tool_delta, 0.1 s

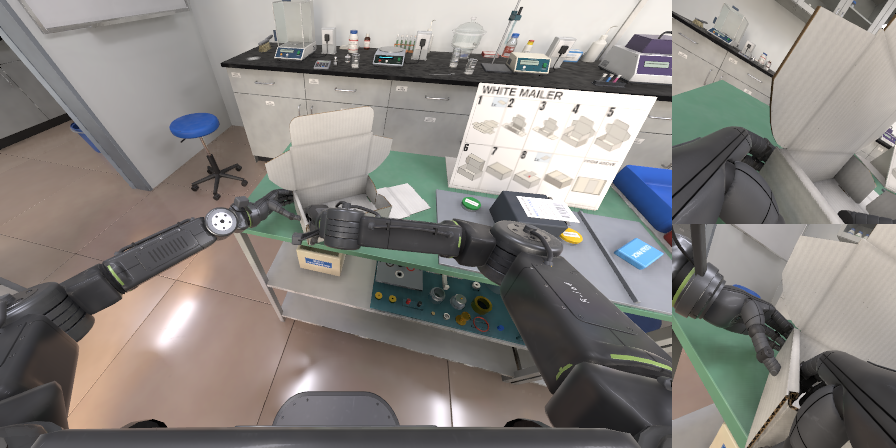R -65 445 376, -27 95 15, -20 -21 96, 55, tips 12 6 104, 16 73 105, 3 73 105, -11 73 102, -24 75 92. L -101 422 450, 96 28 6, 7 0 -100, 81, tips 10 10 102, 17 -81 106, 3 -89 105, -10 -90 102, -24 -88 86. Base. Head 0 48. Camera 1274, 0 75 67, 100 0 0

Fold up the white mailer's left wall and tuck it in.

R503499506501500499485t502503500i504497501m500500500r500500500l500500500 L499499503501500499487t506497501i500505501m500500500r500500500l500500501 B500500500 E500500
